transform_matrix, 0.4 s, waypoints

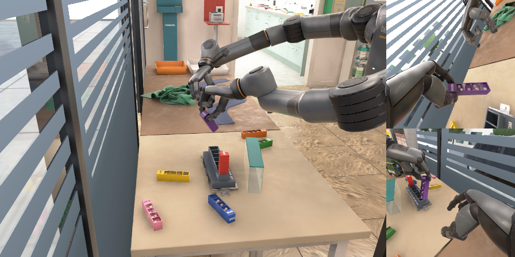R 605 -338 152, -27 39 -88, 82 57 1, 28, tips 17 16 123, 26 76 125, 6 44 75, -13 40 67. L 621 -135 168, 45 -3 -89, -71 58 -39, 8, tips 16 -29 123, 25 -60 125, 6 -45 63, -14 -43 56. Base. Camera 693 850 552, -3 -91 -40, -100 3 1
right matrix: -0.509 0.818 -0.266 0.605 0.720 0.575 0.389 -0.338 0.471 0.007 -0.882 0.152; gripper: 0.028; thumb: 0.017 0.016 0.123; index: 0.026 0.076 0.125; middle: 0.006 0.044 0.075; ring: -0.013 0.040 0.067
left matrix: -0.534 -0.714 0.454 0.621 -0.811 0.584 -0.035 -0.135 -0.240 -0.386 -0.891 0.168; gripper: 0.008; thumb: 0.016 -0.029 0.123; index: 0.025 -0.060 0.125; middle: 0.006 -0.045 0.063; ring: -0.014 -0.043 0.056
base: 0.000 0.000 0.000

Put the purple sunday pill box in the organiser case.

right thumb: 0.017 0.015 0.123; ring: -0.013 0.040 0.066
left matrix: -0.556 -0.531 0.640 0.604 -0.670 0.742 0.032 -0.129 -0.492 -0.411 -0.768 0.172; gripper: 0.000; thumb: 0.021 -0.044 0.119; index: 0.024 -0.046 0.119; middle: 0.006 -0.044 0.064; ring: -0.013 -0.043 0.056
